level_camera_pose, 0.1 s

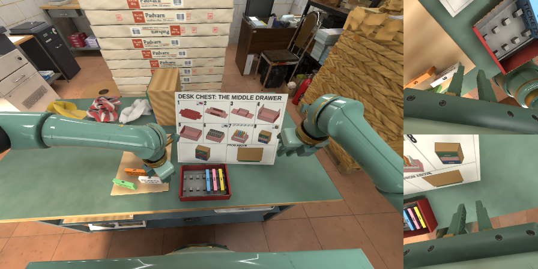R 279 423 273, -2 98 17, 100 2 1, 20. L -131 499 225, 1 100 0, 66 -1 -75, 26. Base. Head -2 50. Camera 588, 0 77 64, 100 0 0
R570606318498598517600502501020 L467625306501600500566499425026 B500500500 E500500

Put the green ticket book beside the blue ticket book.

R570606318498598517600501501020 L451625305500600500534500406026
